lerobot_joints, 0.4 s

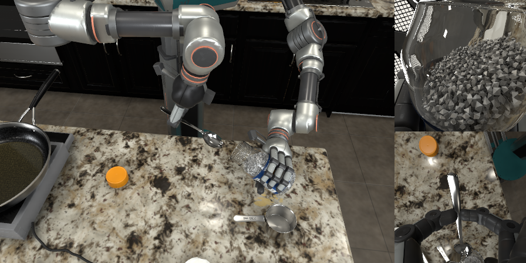R joints 93 45 -92 109 99 -104 -65, 538 -290 245, -22 -18 -96, -64 77 0, 2, tips 0 -13 129, 23 95 135, 0 6 130, -23 96 135. L joints 54 4 -72 47 -144 -13 -136, 751 -143 129, 70 -71 -3, -34 -30 -89, 23, tips 0 28 143, 23 -12 142, 0 -13 144, -23 -18 144. Torso joints 862. Base. Camera 1026 -477 757, -61 30 -73, 44 90 0
{"right_j1.pos": 93.0, "right_j2.pos": 45.0, "right_j3.pos": -92.0, "right_j4.pos": 108.8, "right_j5.pos": 98.9, "right_j6.pos": -104.2, "right_j7.pos": -65.3, "right_grip.pos": 1, "right_thumb_x.pos": 0.0, "right_thumb_y.pos": -12.8, "right_thumb_z.pos": 129.3, "right_index_x.pos": 23.0, "right_index_y.pos": 94.5, "right_index_z.pos": 135.3, "right_middle_x.pos": 0.0, "right_middle_y.pos": 6.4, "right_middle_z.pos": 130.3, "right_ring_x.pos": -23.0, "right_ring_y.pos": 96.4, "right_ring_z.pos": 134.6, "left_j1.pos": 54.2, "left_j2.pos": 4.0, "left_j3.pos": -72.1, "left_j4.pos": 46.9, "left_j5.pos": -143.6, "left_j6.pos": -13.1, "left_j7.pos": -136.0, "left_grip.pos": 18, "left_thumb_x.pos": 0.0, "left_thumb_y.pos": 28.1, "left_thumb_z.pos": 143.1, "left_index_x.pos": 23.0, "left_index_y.pos": -12.3, "left_index_z.pos": 142.4, "left_middle_x.pos": 0.0, "left_middle_y.pos": -12.5, "left_middle_z.pos": 143.8, "left_ring_x.pos": -23.0, "left_ring_y.pos": -17.6, "left_ring_z.pos": 144.0, "t1.pos": 862.1, "forward.pos": 0.0, "left.pos": 0.0, "turn_left.pos": 0.0}

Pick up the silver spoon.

{"right_j1.pos": 93.0, "right_j2.pos": 45.6, "right_j3.pos": -91.9, "right_j4.pos": 109.6, "right_j5.pos": 98.6, "right_j6.pos": -103.9, "right_j7.pos": -65.0, "right_grip.pos": 0, "right_thumb_x.pos": 0.0, "right_thumb_y.pos": -8.7, "right_thumb_z.pos": 126.7, "right_index_x.pos": 23.0, "right_index_y.pos": 94.6, "right_index_z.pos": 135.3, "right_middle_x.pos": 0.0, "right_middle_y.pos": 2.6, "right_middle_z.pos": 128.3, "right_ring_x.pos": -23.0, "right_ring_y.pos": 98.2, "right_ring_z.pos": 133.6, "left_j1.pos": 54.1, "left_j2.pos": 4.3, "left_j3.pos": -71.7, "left_j4.pos": 48.0, "left_j5.pos": -143.2, "left_j6.pos": -11.7, "left_j7.pos": -136.7, "left_grip.pos": 7, "left_thumb_x.pos": 0.0, "left_thumb_y.pos": 0.0, "left_thumb_z.pos": 132.3, "left_index_x.pos": 23.0, "left_index_y.pos": -6.1, "left_index_z.pos": 140.8, "left_middle_x.pos": 0.0, "left_middle_y.pos": 0.9, "left_middle_z.pos": 139.6, "left_ring_x.pos": -23.0, "left_ring_y.pos": -6.5, "left_ring_z.pos": 141.1, "t1.pos": 862.4, "forward.pos": -0.2, "left.pos": -0.9, "turn_left.pos": 7.1}
